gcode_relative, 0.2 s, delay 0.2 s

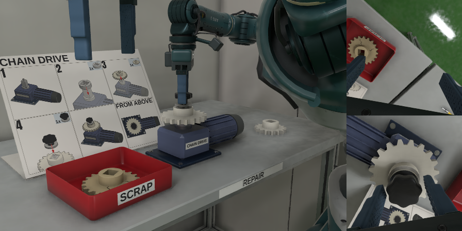R 373 -163 1008, 0 0 -100, -25 97 0, 56. L 348 229 1153, 0 0 -100, 0 100 0, 110. Base. Camera 75 676 1183, 35 -90 -25, -93 -36 -1

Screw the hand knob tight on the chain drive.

T1 G91 G1 X0.0 Y0.0 Z0.0 A0.1 B0.0 C1.4 S56.4
